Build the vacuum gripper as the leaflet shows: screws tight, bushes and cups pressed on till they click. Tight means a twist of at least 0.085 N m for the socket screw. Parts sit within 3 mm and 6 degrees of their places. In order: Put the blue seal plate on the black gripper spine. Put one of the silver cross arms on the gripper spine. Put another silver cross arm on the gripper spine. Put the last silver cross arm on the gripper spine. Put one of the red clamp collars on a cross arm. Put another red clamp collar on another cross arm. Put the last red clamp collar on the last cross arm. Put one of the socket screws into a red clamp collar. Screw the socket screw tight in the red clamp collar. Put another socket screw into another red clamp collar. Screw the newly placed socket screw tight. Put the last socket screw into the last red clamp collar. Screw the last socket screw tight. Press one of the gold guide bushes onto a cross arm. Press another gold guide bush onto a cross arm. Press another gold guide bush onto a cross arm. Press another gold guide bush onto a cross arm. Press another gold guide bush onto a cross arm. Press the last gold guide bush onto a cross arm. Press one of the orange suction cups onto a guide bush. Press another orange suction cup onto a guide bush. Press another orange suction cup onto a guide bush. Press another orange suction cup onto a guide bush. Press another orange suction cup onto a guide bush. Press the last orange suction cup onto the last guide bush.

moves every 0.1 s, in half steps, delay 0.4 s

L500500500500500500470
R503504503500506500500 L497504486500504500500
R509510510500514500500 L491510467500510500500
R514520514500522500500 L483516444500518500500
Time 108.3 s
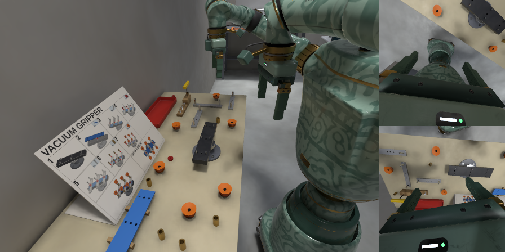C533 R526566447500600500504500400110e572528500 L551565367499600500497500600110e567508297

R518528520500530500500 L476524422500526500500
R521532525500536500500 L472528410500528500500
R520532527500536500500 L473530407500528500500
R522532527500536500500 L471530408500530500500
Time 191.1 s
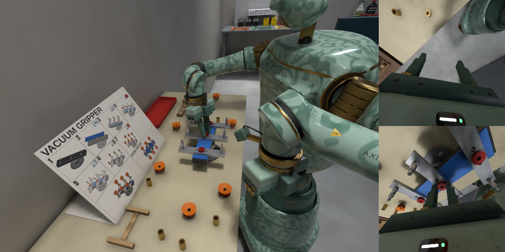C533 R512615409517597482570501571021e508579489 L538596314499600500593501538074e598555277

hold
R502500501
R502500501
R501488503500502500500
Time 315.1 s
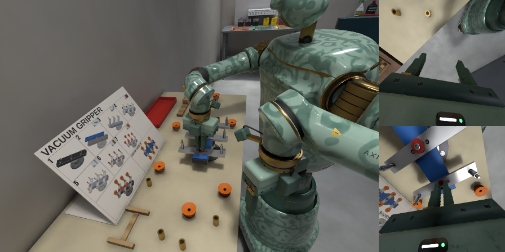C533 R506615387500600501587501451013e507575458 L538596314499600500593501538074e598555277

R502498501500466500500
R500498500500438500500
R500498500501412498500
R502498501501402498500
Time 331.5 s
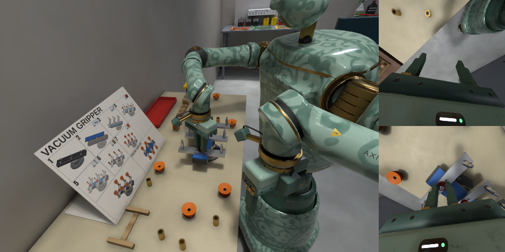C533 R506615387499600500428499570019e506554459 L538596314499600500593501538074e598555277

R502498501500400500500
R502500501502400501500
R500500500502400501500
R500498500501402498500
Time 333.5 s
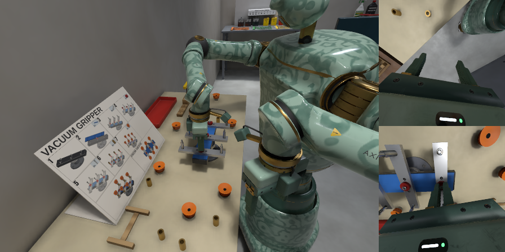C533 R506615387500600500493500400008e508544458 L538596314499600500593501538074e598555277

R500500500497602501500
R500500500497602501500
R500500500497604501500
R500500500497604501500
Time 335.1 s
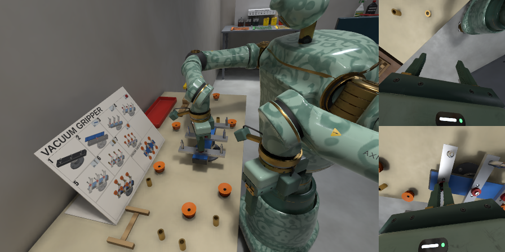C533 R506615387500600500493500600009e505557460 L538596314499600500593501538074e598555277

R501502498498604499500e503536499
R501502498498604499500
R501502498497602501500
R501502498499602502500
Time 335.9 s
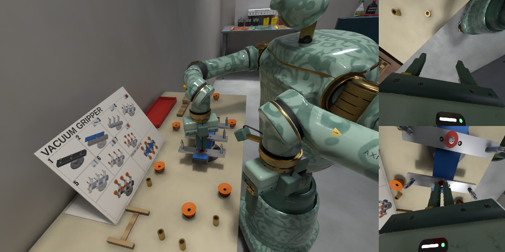C533 R506615387499600500600501505009e506569459 L538596314499600500593501538074e598555277

R500502500500502500500
hold
R502502501500500500511
hold
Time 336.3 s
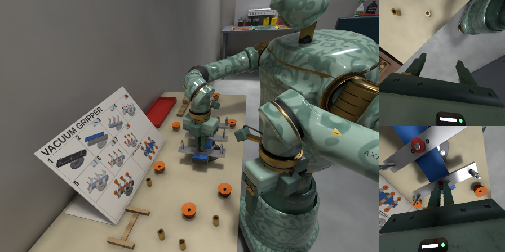C533 R506615387499600500587501451008e507573459 L538596314499600500593501538074e598555277

hold
hold
R502502501500496500500
R502502501501484498500
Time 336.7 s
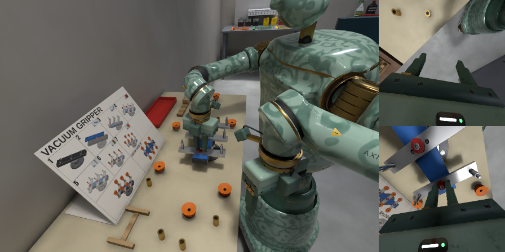C533 R506615387499600500587501450019e507573459 L538596314499600500593501538074e598555277

R502502501503464499500
R502502501502436501500
R502502501500418500500
R501502503501444498500
R499502502500480500500
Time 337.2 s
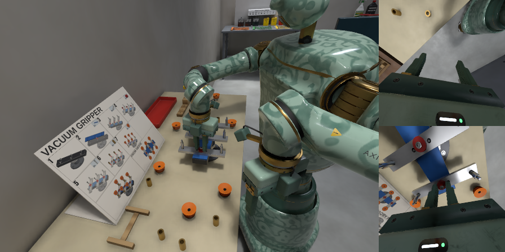C533 R506615387500600500591500458019e507573459 L538596314499600500593501538074e598555277

hold
hold
R501502503502500501481
hold
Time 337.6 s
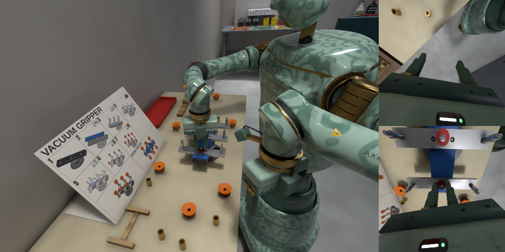C533 R506615387500600500600500500019e506569459 L538596314499600500593501538074e598555277

R500502500
hold
hold
hold
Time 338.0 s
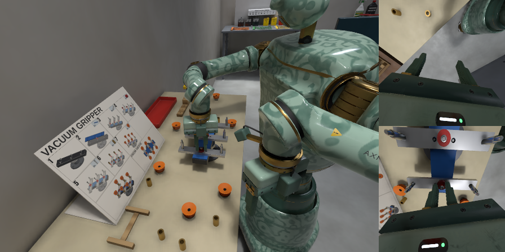C533 R506615387500600500600500501009e506569459 L538596314499600500593501538074e598555277

R500502500500508500500
R500502500500522500500
R500502500499528502500
R500502500499524502500
R500502500500518500500
R500502500500514500500
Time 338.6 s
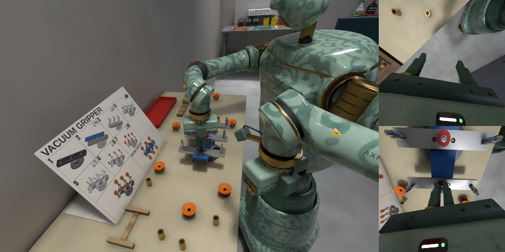C533 R506615387500600501600500499009e506569459 L538596314499600500593501538074e598555277

R500502500500510500500
hold
hold
R500502500497506501500
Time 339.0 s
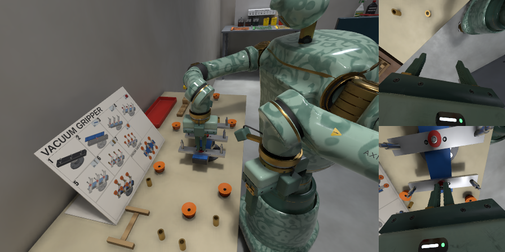C533 R506615387500600501598500483009e506570459 L538596314499600500593501538074e598555277

R500502500497512501500
R500502500500512500500
R500502500502510501500
R500502500500506500500
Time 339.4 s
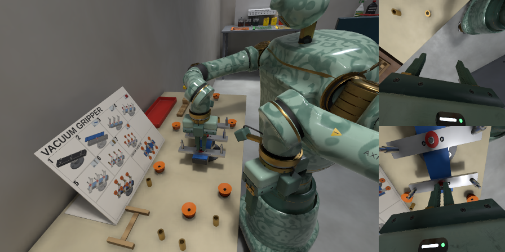C533 R506615387500600501598500479009e506570459 L538596314499600500593501538074e598555277

hold
hold
R500502500500506500500
R500502500500512500500
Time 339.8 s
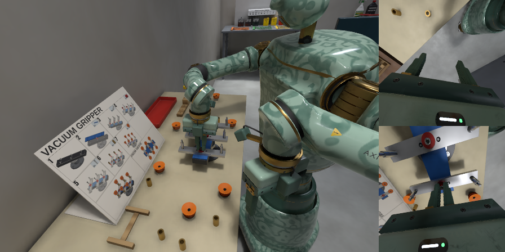C533 R506615387500600501596501471009e506571459 L538596314499600500593501538074e598555277

R500502500500512500500
R500502500500510500500
hold
hold
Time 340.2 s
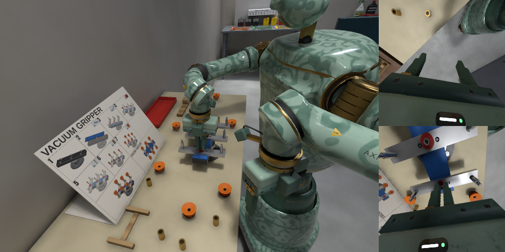C533 R506615387500600500595500469009e506571459 L538596314499600500593501538074e598555277

R500502500499508502500
R500502500499514502500
R500502500500512500500
R500502500500510500500
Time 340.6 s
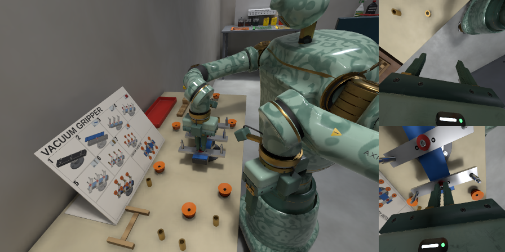C533 R506615387500600500593500462008e507572459 L538596314499600500593501538074e598555277

hold
hold
R501492498
R501486498
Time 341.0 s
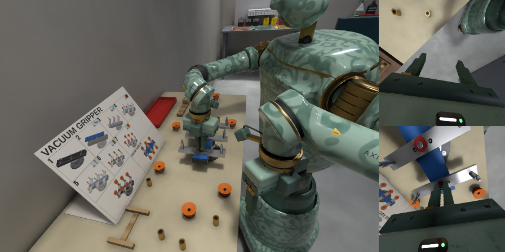C533 R506615387500600500590500456008e507572459 L538596314499600500593501538074e598555277

R501484498
hold
hold
R501484498499500502520 L502498501500500500464
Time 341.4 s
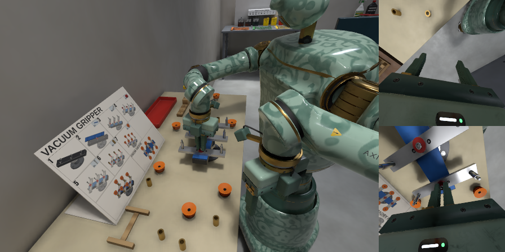C533 R506615387500600501589500454008e507573459 L538596314500600500593501538074e598555277

hold
hold
L502502501
R500490504 L494508504
R502468507500498500500 L483516511
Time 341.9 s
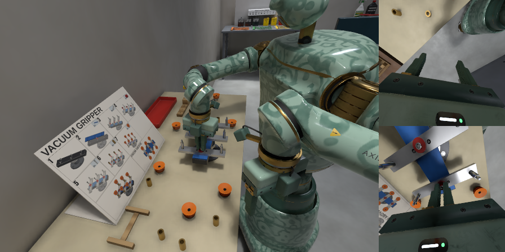C533 R506615387500600501589500454010e507572458 L538596314500600500593501538066e598555277

R502452524500496500500 L467528520
R501446554500494500500 L453542529
R502450580501492498500e490478571 L442550534
R505462594501490498500 L440554535
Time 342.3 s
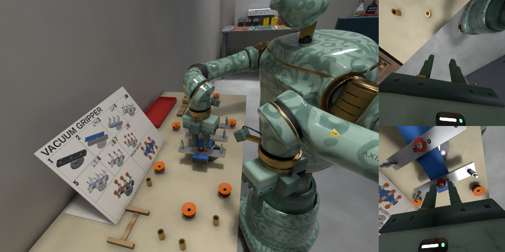C533 R506612387499600501589501454028e506570458 L537596314500600500593501538038e597555277

R506472598501490498500 L442554536
R505480600503492499500 L442552534502502501500
R504486602503492499500 L451544528
R504490604501490498500 L464530521
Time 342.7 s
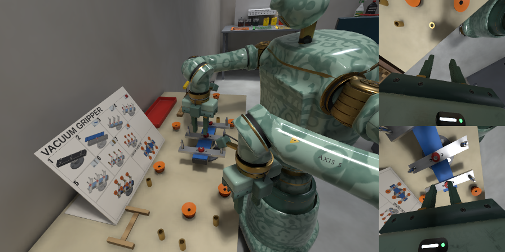C533 R506601398499600500591501458028e504564468 L527605320500600500593500538038e586555279

R505492605501490498500 L480516514
R508494603503492499500
R506496603503492499500
R504498602502490501500 L500498500
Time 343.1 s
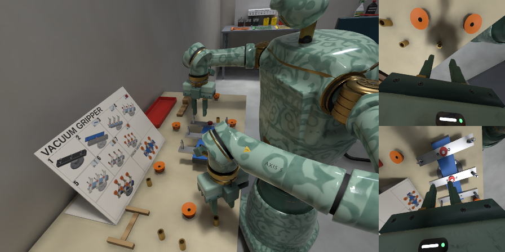C533 R507596420499600500593501464028e506562489 L515617327501600500593499537038e572559283

R505500605501490498500
R505500605501492498500
R504500604503492499500
R504502602503490499500
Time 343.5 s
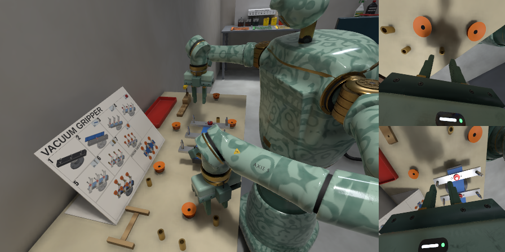C533 R507595442499600500596501471028e514561512 L512619328500600500593500537038e569560284

R504504602502490501500
R504504602502492501500
R505504588501494498500
R504504563501494498500
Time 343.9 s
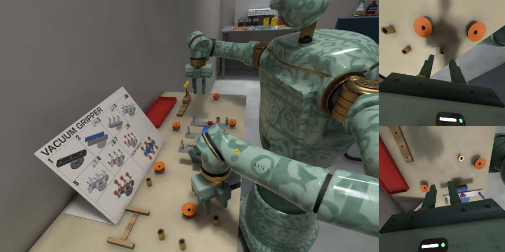C533 R508595465500600500598500478028e530560532 L512619328500600500593500537038e569560284

R501502537
R501502515
R500500504502500501500
hold
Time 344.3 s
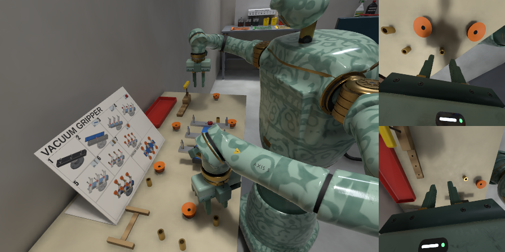C533 R509596487500600499599500484028e549558545 L512619329500600500593500537038e569560284

hold
L502524501
L502548501499500502500
L502560501
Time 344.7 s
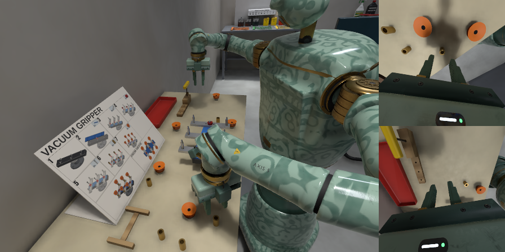C533 R509596491500600500599500486028e553558547 L512619328500600500593500537038e569560284

L501562503
L499550502
L500532500
L503514499
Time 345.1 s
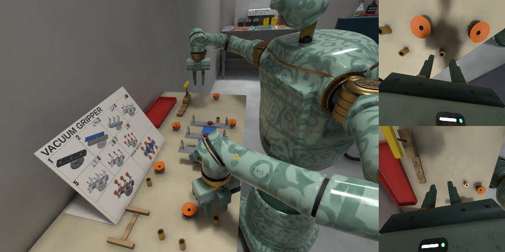C533 R509596492500600500599500486028e553558547 L512624329500600500593500537038e569562285

hold
L502500501
hold
hold
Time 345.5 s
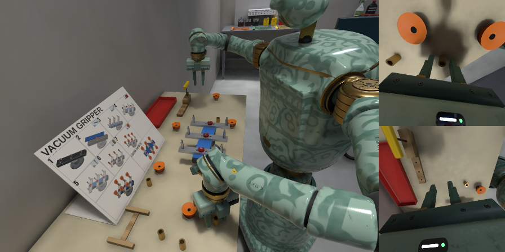C533 R509596491500600500599500486028e553558547 L512636329500600500593500537038e568567285

hold
L500498500500500500462
hold
hold
hold
